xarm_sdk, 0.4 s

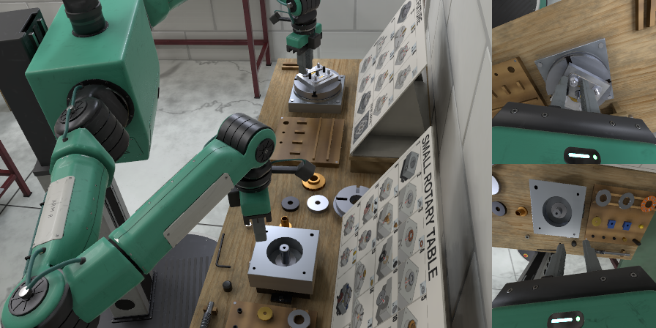R 377 -421 203, 0 0 -100, 3 -100 0, 30. L 546 255 109, -1 0 -100, 68 73 0, 22. Base. Camera 410 -1024 906, -5 74 -67, 99 -4 -12
right.set_servo_cartesian([376.9, -420.9, 203.4, 180.0, 0.1, 1.7])
right.set_gripper_position(229)
left.set_servo_cartesian([546.2, 254.9, 109.4, -180.0, -0.4, 137.2])
left.set_gripper_position(172)
base.move(0.0, 0.0, 0.0)

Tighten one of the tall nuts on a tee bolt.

right.set_servo_cartesian([377.0, -420.9, 203.6, 180.0, 0.1, 1.7])
right.set_gripper_position(233)
left.set_servo_cartesian([546.6, 255.3, 114.8, -179.9, -0.1, 174.0])
left.set_gripper_position(210)
base.move(0.2, -0.1, 0.0)
